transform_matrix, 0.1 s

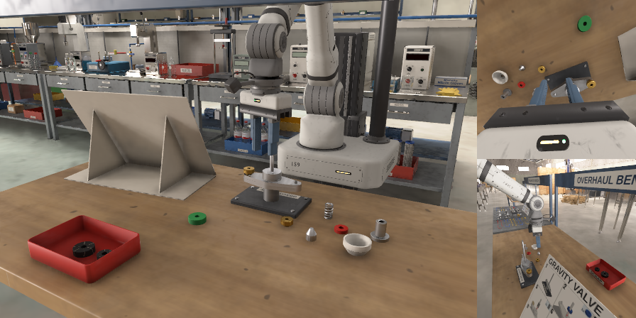R 545 39 176, 0 -1 -100, -27 -96 1, 37. Base. Camera 1275 421 420, -81 -50 -31, -52 85 -1
matrix: 0.963 -0.269 0.002 0.545 -0.269 -0.963 -0.007 0.039 0.003 0.006 -1.000 0.176; gripper: 0.037
base: 0.000 0.000 0.000

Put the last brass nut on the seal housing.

matrix: 0.913 -0.408 0.000 0.548 -0.408 -0.913 -0.002 0.057 0.001 0.002 -1.000 0.170
